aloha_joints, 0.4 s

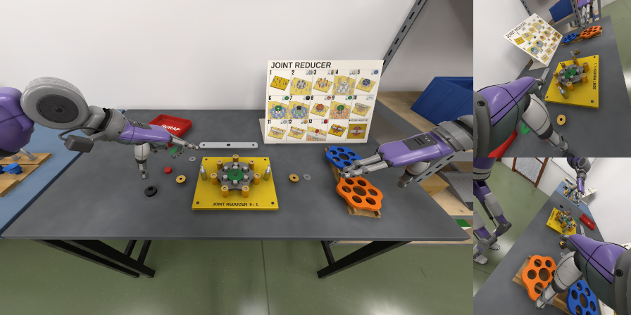R joints 114 84 -86 96 123 -77 -75, 425 -367 88, 0 -2 -100, 14 99 -2, 96, tips 15 -7 124, 27 143 98, 4 133 118, -10 35 63. L joints 134 70 -105 119 98 -50 -3, 464 188 108, -5 -2 -100, -64 77 1, 96, tips 15 8 124, 26 -138 103, 4 -76 110, -10 -35 63. Torso joints 386. Base. Head 0 45. Camera 181 0 418, 71 0 -71, 0 -100 0
[2.333, 1.221, -1.840, 2.075, 1.705, -0.868, -0.049, 1.00, 0.015, 0.008, 0.124, 0.026, -0.138, 0.103, 0.004, -0.076, 0.110, -0.010, -0.035, 0.063, 1.990, 1.461, -1.503, 1.669, 2.155, -1.342, -1.302, 1.00, 0.015, -0.007, 0.124, 0.027, 0.143, 0.098, 0.004, 0.133, 0.118, -0.010, 0.035, 0.063, 0.386, 0.000, 0.000, 0.000, -0.001, 0.785]

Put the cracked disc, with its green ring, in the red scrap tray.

[2.216, 0.825, -1.728, 1.763, 2.071, -0.982, -0.544, 1.00, 0.015, 0.008, 0.124, 0.027, -0.144, 0.095, 0.005, -0.101, 0.117, -0.010, -0.035, 0.063, 1.991, 1.461, -1.502, 1.669, 2.156, -1.342, -1.302, 1.00, 0.014, -0.008, 0.125, 0.027, 0.144, 0.096, 0.004, 0.133, 0.118, -0.010, 0.035, 0.064, 0.386, 0.000, 0.000, 0.000, 0.001, 0.784]
